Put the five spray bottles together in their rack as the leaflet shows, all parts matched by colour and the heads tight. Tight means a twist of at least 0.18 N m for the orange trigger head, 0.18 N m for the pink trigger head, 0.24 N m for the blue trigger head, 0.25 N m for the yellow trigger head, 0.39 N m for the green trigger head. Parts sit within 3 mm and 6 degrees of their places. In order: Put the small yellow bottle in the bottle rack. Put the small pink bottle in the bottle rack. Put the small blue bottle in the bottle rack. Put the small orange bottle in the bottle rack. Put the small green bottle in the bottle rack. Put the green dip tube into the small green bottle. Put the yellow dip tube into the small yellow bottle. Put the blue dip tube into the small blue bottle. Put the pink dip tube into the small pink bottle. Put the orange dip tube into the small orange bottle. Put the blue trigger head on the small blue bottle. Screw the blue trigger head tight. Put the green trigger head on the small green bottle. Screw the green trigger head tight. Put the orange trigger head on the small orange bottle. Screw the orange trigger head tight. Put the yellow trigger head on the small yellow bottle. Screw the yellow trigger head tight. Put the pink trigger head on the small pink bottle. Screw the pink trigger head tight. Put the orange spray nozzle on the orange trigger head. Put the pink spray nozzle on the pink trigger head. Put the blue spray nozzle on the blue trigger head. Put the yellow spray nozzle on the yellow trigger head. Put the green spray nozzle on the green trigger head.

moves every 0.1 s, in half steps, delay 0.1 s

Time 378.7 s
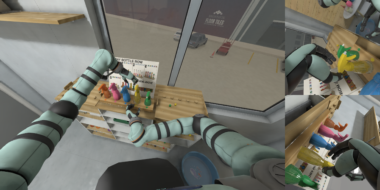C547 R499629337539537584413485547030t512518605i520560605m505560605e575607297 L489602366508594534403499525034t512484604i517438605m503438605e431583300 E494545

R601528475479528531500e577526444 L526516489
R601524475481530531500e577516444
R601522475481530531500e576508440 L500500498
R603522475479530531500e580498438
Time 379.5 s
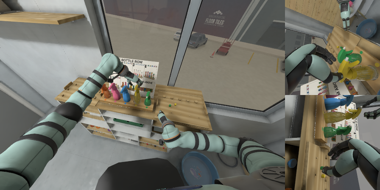C547 R542641329539578548450475583030t512518605i520560605m505560605e607608275 L492605365508594533403500525034t512484604i517438605m503438605e432585300 E494545

R575514544479528531500e544456495
R564512572479528531500e526458515
R554510591479528533500e513460532
R552508595479528533500
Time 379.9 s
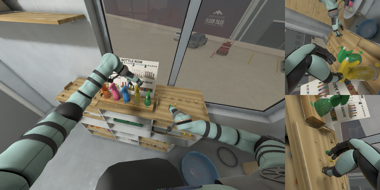C547 R557646341527593525475482595030t512518605i520560605m505560605e617599273 L492604366508594534403500525034t512484604i517438605m503438605e432585300 E494545

R554508595479526531500
R550506591481524531500
R544504579485522526500
R532502557489516520500 L498496496
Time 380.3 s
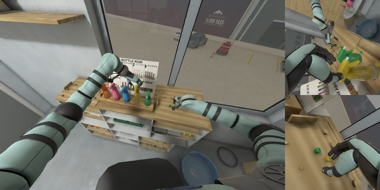C547 R569649364505600503499497600030t512518605i520560605m505560605e616591283 L492605365508594533403500525034t512484604i517438605m503438605e432584299 E494545

R519500536492510512500
R508498514
R500498500
hold
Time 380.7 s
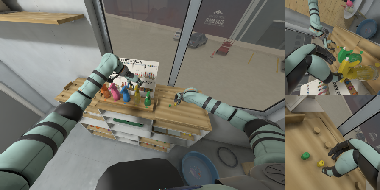C547 R571649368499600499504501600030t512518605i520560605m505560605e614590286 L492604365508594533403500525034t512484604i517438605m503438605e432585299 E494545

hold
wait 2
R496496498 L496498498
hold
L496498496
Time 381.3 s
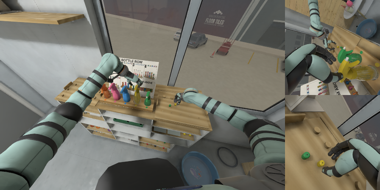C547 R571649368500600500504500600030t512518605i520560605m505560605e614591286 L492605365508594533403500525034t512484604i517438605m503438605e432585299 E494545

hold
hold
R496506498500502500500 L500506502500496500500
R494516498t500502500i500498500m500498500 L504518506500492500500
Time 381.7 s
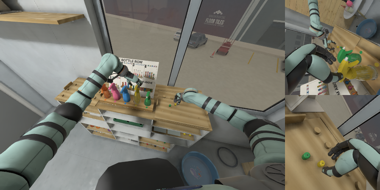C547 R571649368500600500504500600030t512518605i520560605m505560605e614591286 L492605365508594533403500525034t512484604i517438605m503438605e432585299 E494545

R494522498t501504499m500499500 L504530508500490500500
R496524498t500502500m500498500 L504534510500490500500t501498500i500502500m500502500
R498520498t500504500i500499500 L504526508500492500500t501492499i500506499m500503499
R498512498t501508498i499497499m500496499 L502516504t501498500i501503500m500502500
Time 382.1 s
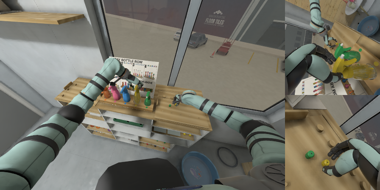C547 R570655368500600499505501600025t513521604i520559605m505559605e612594286 L493612368506594533402500518031t512483604i517439605m503438605e435587298 E494545

R498504498t500503500i500496500m500496500 L500506500t500497500i501505500m500504500
Rt500503500m500496500 Lt500498501m500504501
Ri500497501m500496501 Li500505500m500505500
Rt500502500i500496500m500496500 Lt500497500i500505500m500505500
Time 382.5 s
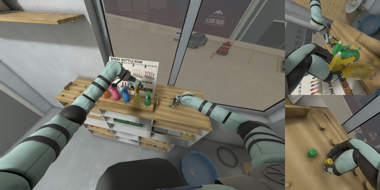C547 R570657369499600500505501600017t513525604i520555605m505555605e611595286 L494614369505594533401500517023t513479604i518444605m503442605e435588298 E494545

Rt500503500i500495500m500495500 Lt500496500i500505500m500505500
Ri500494500m500495500 Lt500496500i500505500m500505500
Rt500498500i500495500m501500500 Lt500496500i500505500m500505500
Rt499500500i500499500m500499500 Lt500501500i500501500m500505500
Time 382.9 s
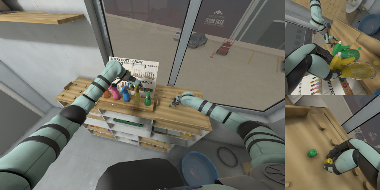C547 R570657369499600500505500600011t513526604i520550606m505550606e611595286 L494614369505594533401500517013t513475605i518450606m504449605e435588298 E494545

Rt500507498i499498499m500497498 Lt500498500i499502500m500501500
Rt501513497i499497499m499495498 Lt501483495i499511496m500504498
Rt501510497 Lt503469486i498520490m500508495
R498494498i499496498 Lt505462479i498525486m501513493
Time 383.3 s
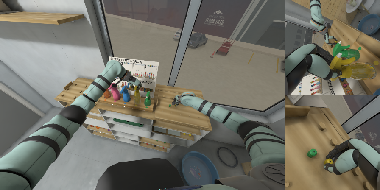C547 R570657369499600500505500600009t513528604i520549606m505550605e611595286 L494614369505594534401500517010t513474605i518452606m503451605e435588298 E494545

R498484498m500495498
R498472496t501509498 Li497525486m500514493
R492458486502498498500 Lm499514493
R483450470504496494500
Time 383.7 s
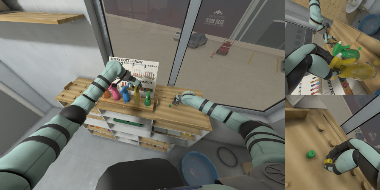C547 R570653368500600500505500600009t513528604i520549605m505550605e613593285 L494614369505594533401500517009t512473604i518452605m502451605e435588298 E494545

R473452447506494490500t501510497i499495499m500495498e522484485
R460456425508490488500t501511496i499494498m500494497
R454462411510488486500t501513496
R450464405510488484500
